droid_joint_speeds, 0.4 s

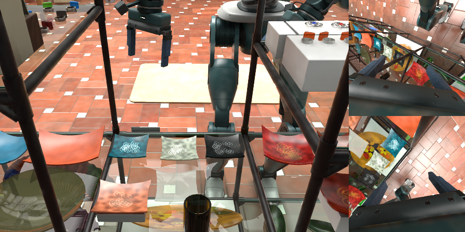R joints -23 71 7 130 59 -88 72, 299 -382 219, 7 -9 -99, -59 -80 3, 110. L joints 29 30 -67 129 37 -76 85, 286 -22 203, 15 -52 -84, -6 84 -53, 110. Torso joints 369. Camera 1114 -291 538, -85 -2 -53, -2 100 -1

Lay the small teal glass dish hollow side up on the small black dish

[0.24, -0.12, -0.25, -0.11, -0.19, -0.04, 0.37, 0.00, -0.25, 0.19, 0.07, 0.03, -0.13, 0.54, -0.07, 0.00, 0.000]
